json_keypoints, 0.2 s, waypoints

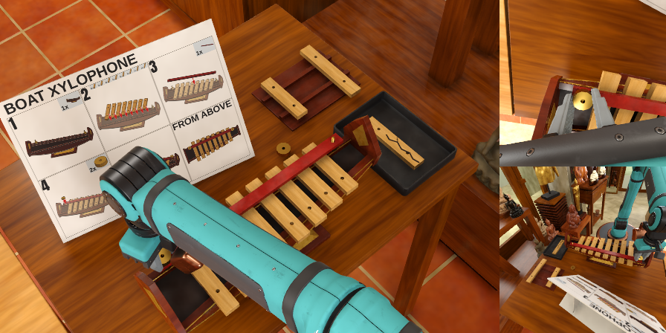R 706 219 138, 1 1 -100, 55 -83 0, 27. Camera 160 292 1140, 52 -24 -82, -49 -87 -5
{"arm": {"points": [704.4, 218.2, 258.1, 692.4, 238.7, 138.2, 718.6, 199.3, 138.1]}}

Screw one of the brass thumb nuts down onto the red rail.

{"arm": {"points": [705.1, 217.8, 257.8, 689.1, 244.6, 137.8, 723.2, 192.4, 137.8]}}
